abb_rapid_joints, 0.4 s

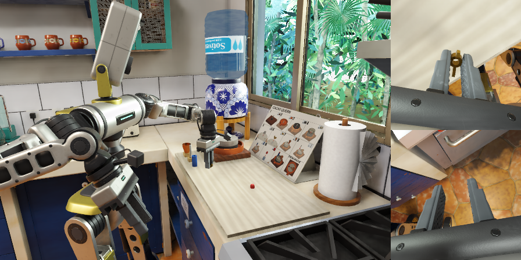R joints 132 104 -118 135 -97 77 19, 358 -353 196, 49 13 -86, 25 -97 0, 31. L joints 58 58 -63 126 -104 99 45, 349 223 90, 1 0 -100, -30 -95 0, 15. Torso joints 487. Base. Camera 622 -776 531, -30 92 -27, 95 30 -4
T_ROB_R: MoveAbsJ [131.5,104.0,-117.6,134.9,-97.1,77.2,18.7], vmax, fine, tool0;
T_ROB_R: g_MoveTo 30.5;
T_ROB_L: MoveAbsJ [58.1,58.5,-62.6,126.1,-103.8,98.9,45.2], vmax, fine, tool0;
T_ROB_L: g_MoveTo 14.8;
Set_torso [487.2];
Set_base [0.0,0.0,0.0];

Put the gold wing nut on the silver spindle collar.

T_ROB_L: MoveAbsJ [57.5,65.6,-58.9,125.6,-99.9,98.3,52.9], vmax, fine, tool0;
T_ROB_L: g_MoveTo 0.0;
